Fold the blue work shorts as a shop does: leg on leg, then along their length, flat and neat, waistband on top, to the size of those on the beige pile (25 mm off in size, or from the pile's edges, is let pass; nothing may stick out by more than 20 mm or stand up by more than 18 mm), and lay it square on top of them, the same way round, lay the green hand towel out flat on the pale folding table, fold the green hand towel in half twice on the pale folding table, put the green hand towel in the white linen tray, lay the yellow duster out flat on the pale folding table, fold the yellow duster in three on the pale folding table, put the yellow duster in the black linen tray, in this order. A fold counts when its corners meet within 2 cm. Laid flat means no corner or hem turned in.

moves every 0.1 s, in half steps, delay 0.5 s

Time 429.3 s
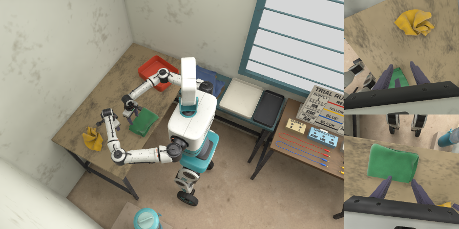C559 R411927495501600501453501412067e472848535 L386909470490597522432477569045e414848381

R493520497 L532540499511506519500
R493520497502500500500 L525540502511504519493
R494520499502500500500 L522542511513496516500e506534501
R494520499 L519544519514486514495
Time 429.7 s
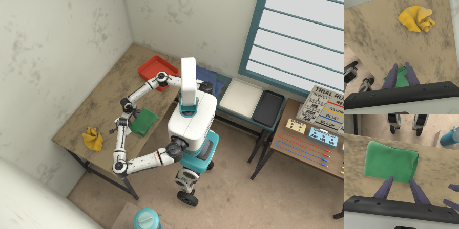C559 R409932495503600503453504412061e470851530 L399918466476592531439461569028e417853370

R496518499 L520544527516482512500
R496518499 L521546533518482511493
R498518498 L520548537518482511500
R498516498 L520544537516482512500
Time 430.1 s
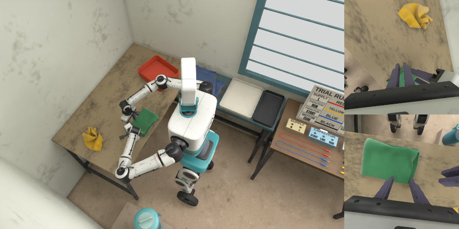C559 R408937494503600505453506412056e469853526 L405927466464584539447447566013e419860367

R498508500 L512526525
L503508508503496504500
L500500500
hold
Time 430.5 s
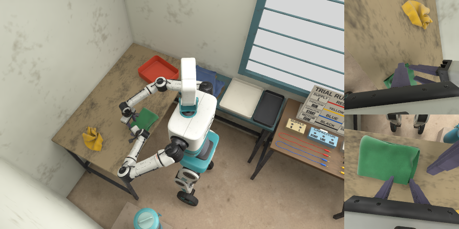C559 R407941494504600506453507412056e469856524 L410937472451576544445434552000e421874374

R500502500 L498502502
R502514498500510500500 L493518507
R503524493500518500500 L488532514
R501524496 L492528511
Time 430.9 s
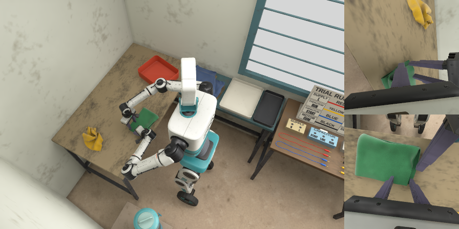C559 R407942494503600506453506412056e469857524 L412941476445571544445429544000e423879378

R500516500500504500500 L497514505
R500510500 L500508500
R500508500500500500497
R501506504 L500506498
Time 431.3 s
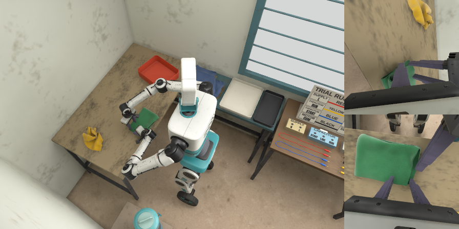C559 R407944493504600505449506414056e469858523 L411944477445571544445429544000e423881380

R503504506500500500490
R505504507e501492508
R505504509500500500490
R505504509500500500492
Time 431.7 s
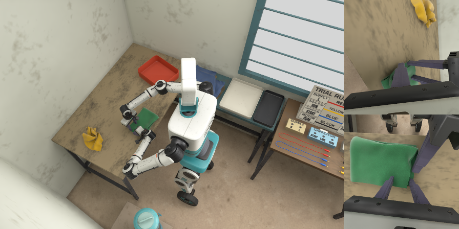C559 R407947493504600505446506416056e469860522 L410947479445570545445429544000e424882380

R505504509500500498490
R505504509
R505504509500500500490
R506504511
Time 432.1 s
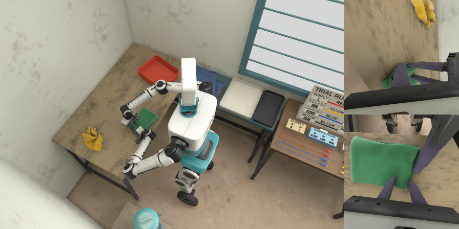C559 R407948493504600505446506416046e469859523 L410947479445570545445429544000e424881380

R506506513502500500490
R506506513 L500504498
R505506509
R503506510
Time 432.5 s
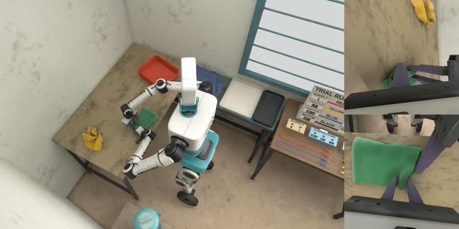C559 R408947495504600505446506416027e470858525 L410947479445570545445429544000e424881380

R503506508500500498495
hold
R503506506500502500490
hold
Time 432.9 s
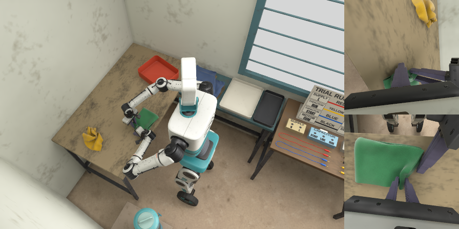C559 R409947496504600505446506416021e470858527 L410948478445571544445429544000e424881380

R501508504502500500491
R501508504502500500491
R501508504502500500492
R501508504500500500492
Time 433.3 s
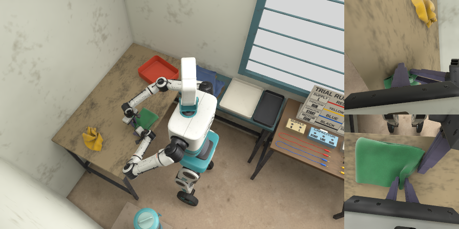C559 R410947496504600505446506416018e471858527 L410947478445571544445429544000e424881380

R503508504500500498492
hold
R501508504502500500500
hold
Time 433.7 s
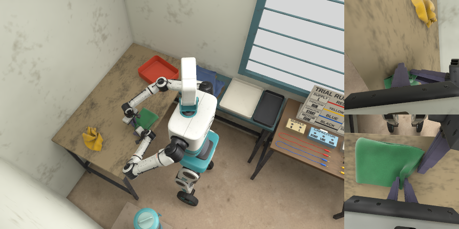C559 R410947497504600505446506416016e471858527 L410947478445571544445429544000e424881380

hold
R500506502500500500515 L500494500
R498504500500500500511 L502486498
R498504498 L501480496
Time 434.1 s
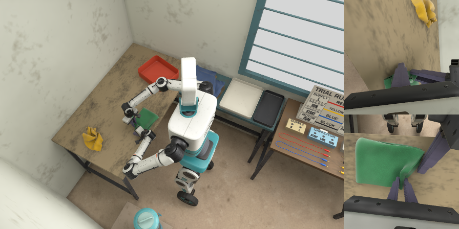C559 R410947496504600505446506416016e470858527 L410947478445571544445429544000e424881380

R497502496 L501482496
R498496498 L501484496
R500488498 L502486498
R500484500500500500497 L500492498
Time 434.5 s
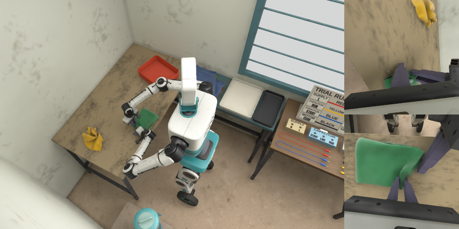C559 R409947496504600505446506416016e470858527 L411946478445571544445429544000e424881380

R498484500
R498484500
R500486500
R502492500
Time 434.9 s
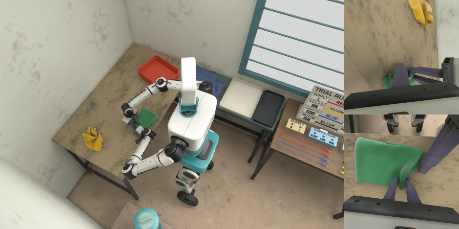C559 R409946496504600505446506416027e470857527 L411943477445571544445429544000e423879379

hold
R500500500500500500505
hold
hold
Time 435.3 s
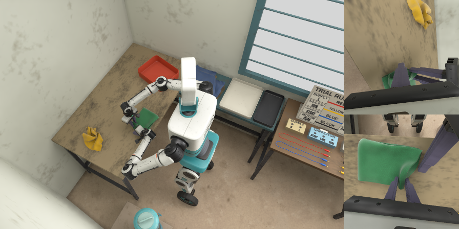C559 R409943496504600505446506416025e470856527 L411942477445571544445429544000e423879379

hold
R500500500500500500505
R500500500500500500497
hold
hold
